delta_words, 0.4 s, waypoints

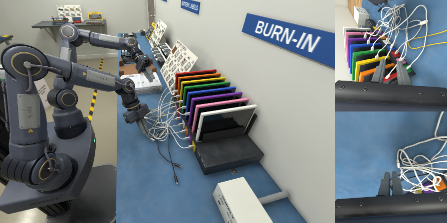R -100 538 502, 35 88 -31, 66 0 75, 4. L -84 408 777, 52 61 -60, -40 79 46, 24. Base. Camera 607, 1 64 77, 100 -1 0

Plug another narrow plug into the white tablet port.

R right 5 down 23 near 4 ccw 2 open 3 L right 0 tipaway 0
